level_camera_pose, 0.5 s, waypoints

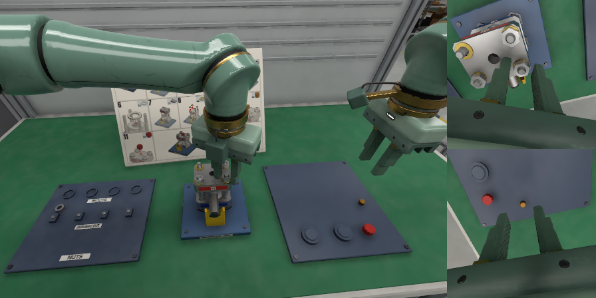R 294 288 284, 0 100 0, -8 0 100, 30. L 6 315 275, 2 100 0, 90 -1 -43, 26. Base. Camera 430, 0 67 75, 100 0 0
R574572321500600500492500600030 L501579319502600500590499457026 B500500500

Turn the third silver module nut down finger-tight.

R573572321500600500492500600030 L501579319501600500590499457021
